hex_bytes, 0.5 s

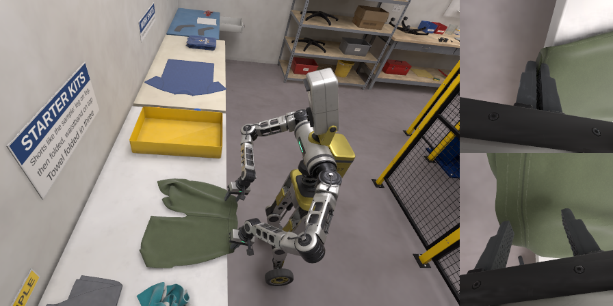R 133 1146 847, -30 95 -1, -93 -29 -21, 60. L 143 1178 584, -30 95 0, -95 -30 -1, 3. Base. Camera 2010, 7 68 73, 99 -11 0

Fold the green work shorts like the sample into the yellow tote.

7968A75957F283980E67D800800800800800800FD7800800800
